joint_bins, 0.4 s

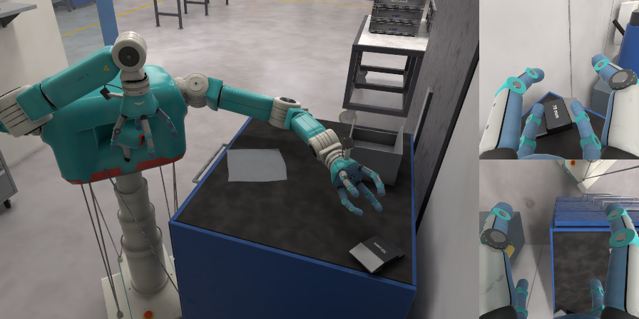R joints 115 19 -55 62 104 -115 -15, 418 24 219, 0 0 -100, 0 100 0, 126, tips 0 -73 123, 72 0 123, 0 72 123, -72 0 123. L joints 55 64 -38 72 -127 18 -27, 735 447 125, 99 -13 -11, -3 -77 64, 82, tips 0 57 126, 33 0 128, 0 -39 130, -31 0 129. Torso joints 432. Camera 1213 -86 673, -76 34 -55, 41 91 0

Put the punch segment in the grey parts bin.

128 128 128 128 128 128 128 255 128 128 128 128 128 128 128 128 128 128 128 128 128 128 128 128 128 128 128 239 128 128 127 140 128 126 128 111 124 111 128 126 128
